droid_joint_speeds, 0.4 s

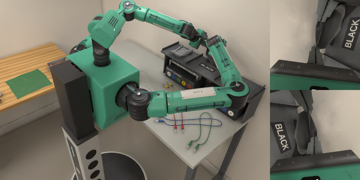R joints 98 40 -89 93 62 -56 -32, 784 -165 1160, 75 22 -62, 64 -2 77, 2. L joints 115 9 -114 79 69 -47 -9, 784 -67 1161, 75 -24 -61, -63 -1 -78, 2. Torso joints 642. Base. Camera -405 -802 1891, 49 59 -64, 77 -64 0

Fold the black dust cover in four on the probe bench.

[-0.06, 0.08, -0.02, 0.20, -0.06, -0.04, 0.14, 1.00, -0.02, 0.04, -0.03, 0.21, -0.12, -0.04, 0.21, 1.00, 0.001, 0.000, 0.000, 0.000]
